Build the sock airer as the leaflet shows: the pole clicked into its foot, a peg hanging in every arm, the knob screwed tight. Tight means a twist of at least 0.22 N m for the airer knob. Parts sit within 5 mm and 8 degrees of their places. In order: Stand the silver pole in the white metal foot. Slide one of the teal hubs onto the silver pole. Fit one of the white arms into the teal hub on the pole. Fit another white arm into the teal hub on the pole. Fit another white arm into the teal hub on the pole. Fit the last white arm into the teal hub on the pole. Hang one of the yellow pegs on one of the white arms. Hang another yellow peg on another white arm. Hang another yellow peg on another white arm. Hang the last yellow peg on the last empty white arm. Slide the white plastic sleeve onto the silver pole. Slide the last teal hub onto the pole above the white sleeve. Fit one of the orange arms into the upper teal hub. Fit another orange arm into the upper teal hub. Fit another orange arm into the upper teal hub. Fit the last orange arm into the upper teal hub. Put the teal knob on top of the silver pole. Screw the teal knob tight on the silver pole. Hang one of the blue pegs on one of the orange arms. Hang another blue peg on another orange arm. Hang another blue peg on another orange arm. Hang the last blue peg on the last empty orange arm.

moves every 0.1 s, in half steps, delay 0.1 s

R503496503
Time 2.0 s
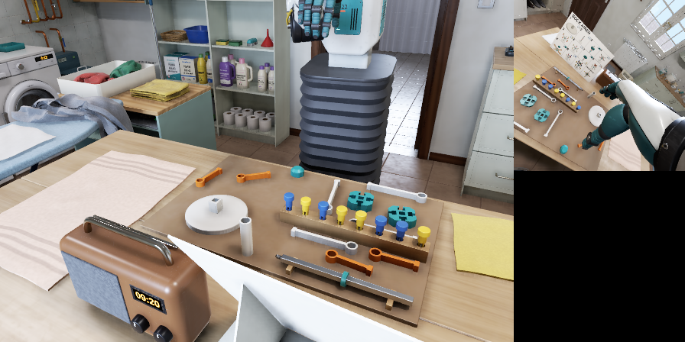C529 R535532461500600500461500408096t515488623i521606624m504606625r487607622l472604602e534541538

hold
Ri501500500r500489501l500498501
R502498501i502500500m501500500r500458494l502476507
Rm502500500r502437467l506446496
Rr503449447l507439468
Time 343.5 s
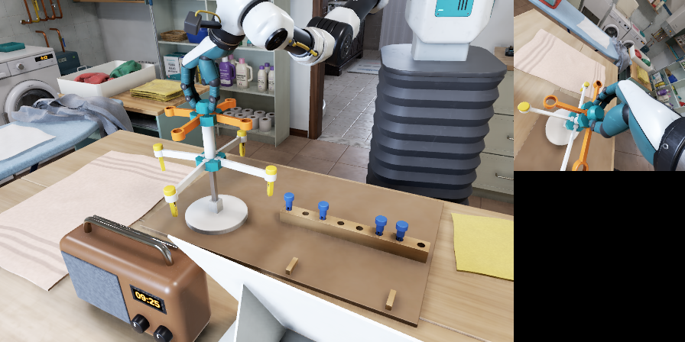C529 R469563442499600499422500563030t515523624i524567625m506570625r490543556l478541551e539543484

Rt500498500i500502500m500502500
Rt500496500i500504500m500504500
Rt499491500i500510500m500508500r500499502l500499501
R508498502501500498500t499493500i499511500m500508500r500497503l501497503
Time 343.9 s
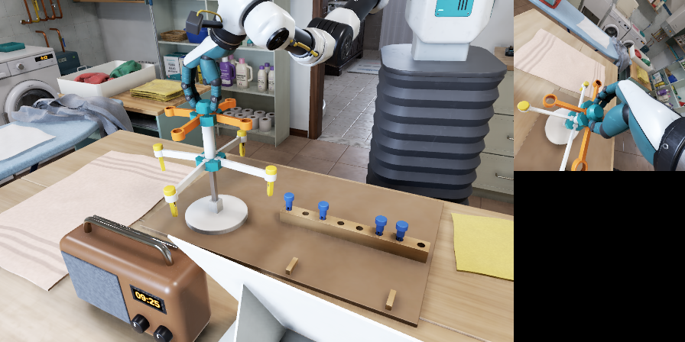C529 R470563442500600500422500563040t516519625i525573626m506575626r490542556l478541551e540543484

Ri499509500m500505500r500498506l501498505
R501496502i499502500r500499504
Rr500500503
Ri500498500r500500502l500500502
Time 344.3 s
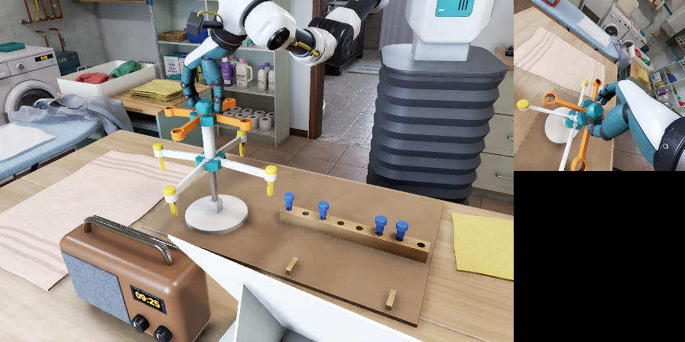C529 R470563442500600500422501563050t515515624i524580626m506580626r490540562l479539556e539543484

R504496501500482500500r500500502
R506496502500450500500r500500502l500500502
R503498503500422500500r500500502
R503498503500406500500r500500502l500500502
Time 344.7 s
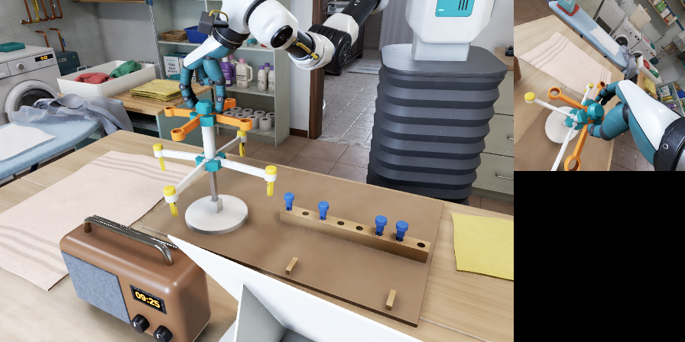C529 R470563442501600500407501536050t515514624i524579626m506580626r490540564l478539558e538551489

R501496502500396500500r500500502
R503494503500390500500
R503494503500388500500
R504494501498386499500
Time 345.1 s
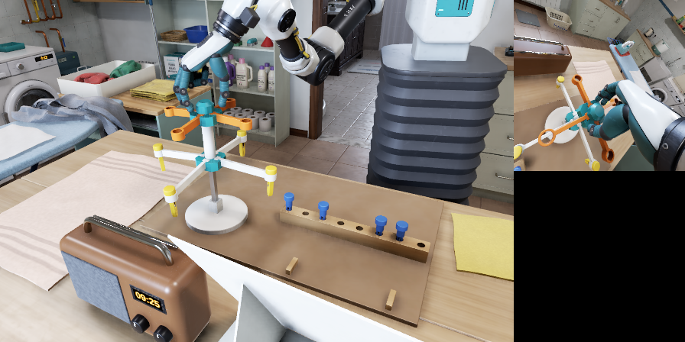C529 R470563442500600501408501461050t515514624i524579626m506580626r490540566l478539559e529560507

R504494501498388499500
R504494501498388499500
R504496501499390498500
R502496501499394498500
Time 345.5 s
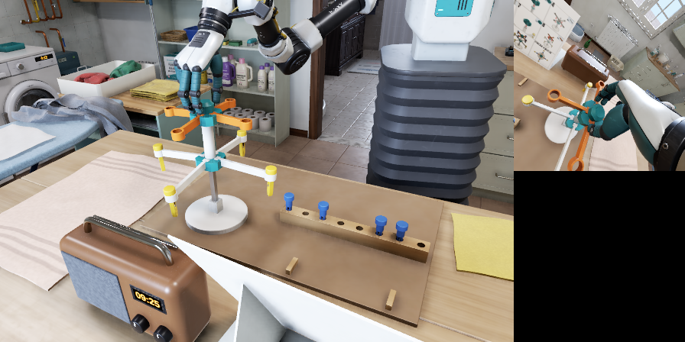C529 R470563442499600502463501407050t515514624i524579626m506580626r490540566l478539559e517553523

R500494500499400498500
R500494500499410498500
R502494501499420498500
R504496501498426499500
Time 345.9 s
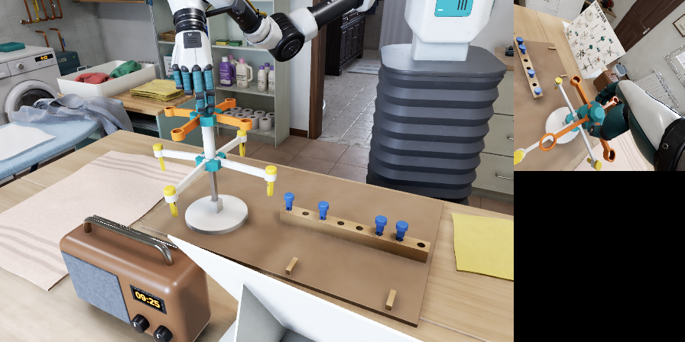C529 R470563442500600501527501404050t515514624i524579626m506580626r490540566l478539559e515543515

R506496502498442499500
R506494502500468500500
hold
R505496506
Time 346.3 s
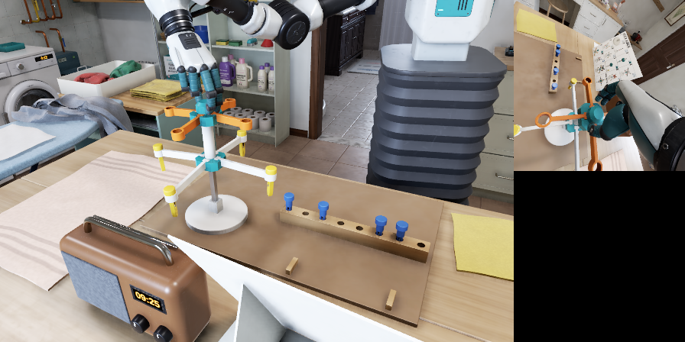C529 R470563442500600500552500414050t515514624i524579626m506580626r490540566l478539559e517535506

hold
hold
Rt500505500i500495500m500494500
hold
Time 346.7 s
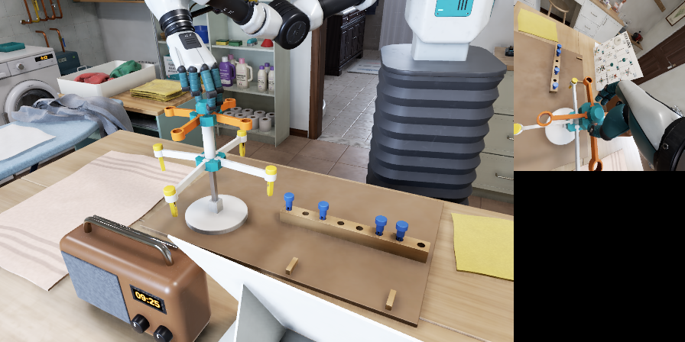C529 R470563442500600501552501414048t515515624i524578626m506578626r490540566l478539559e517536506

Rt500505500i500494500m500494500
Rt500504500i500494500m500494500
Rt500504500i500494500m500494500
Rt500504500i500494500m500494500
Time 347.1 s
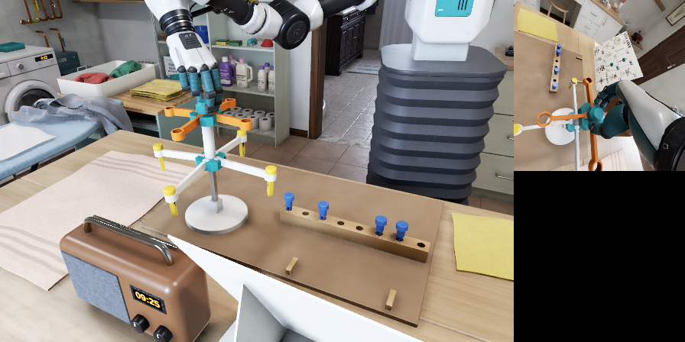C529 R470563442500600501552501414035t515520625i524570626m506570626r490540566l478539559e517536506

Rt500499500i500494500m500494500
Ri500494500m500499499
Rt500505499i500498499m500497498
Rt501513498i499497499m500495498r500500498l501500499
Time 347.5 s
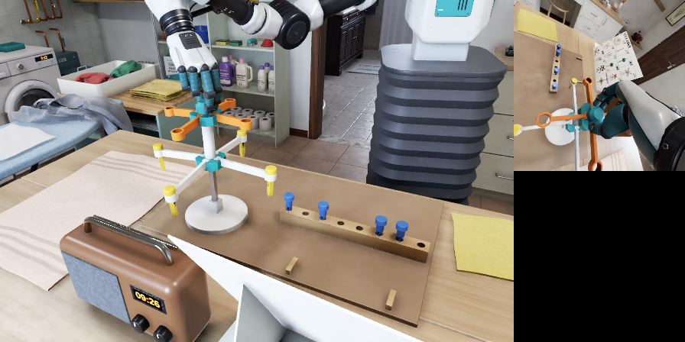C529 R470563442500600501552501414033t515519625i524566626m506568625r490540566l478539559e517536506

Rt501519496i499494498m500492498r500500497l501501497
Rt501515497i499494498m500494498
R503494503500504500500m500493497r500500497l501500497
R503496503500526500500r500500497l500500498
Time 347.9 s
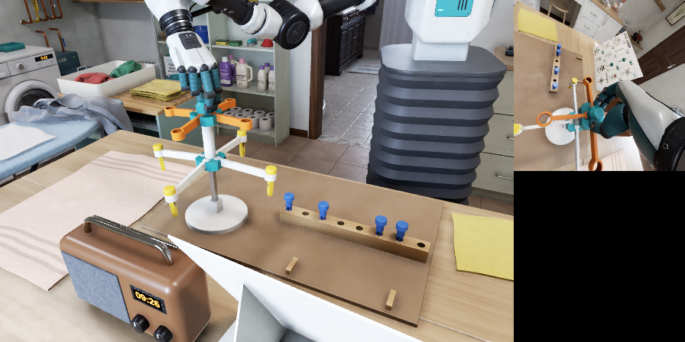C529 R470563442500600501551501414030t516522624i524566625m506568625r490540563l479540556e516536506

R503496503499552502500m500493498l500500498
R503496503499566502500t500514497i499493499m500492498r500500497l500500498
R503496503498576499500t501516496i499492498m500491497l500501498
R503496503500588500500t502518496i498491498m499490497r500501497l500501498
